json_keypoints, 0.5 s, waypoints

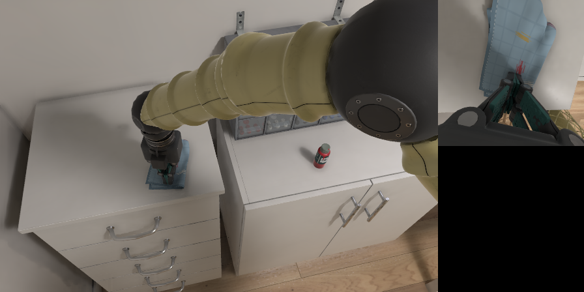R 830 -222 168, 0 1 -100, -90 -44 0, 0. Camera 478 69 892, 33 -48 -81, -84 -54 -1
{"arm": {"points": [830.3, -223.4, 288.3, 839.2, -217.5, 168.4, 821.3, -226.4, 168.3]}}

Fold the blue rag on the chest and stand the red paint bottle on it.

{"arm": {"points": [847.9, -205.9, 286.9, 857.7, -202.0, 166.9, 838.4, -207.1, 166.8]}}
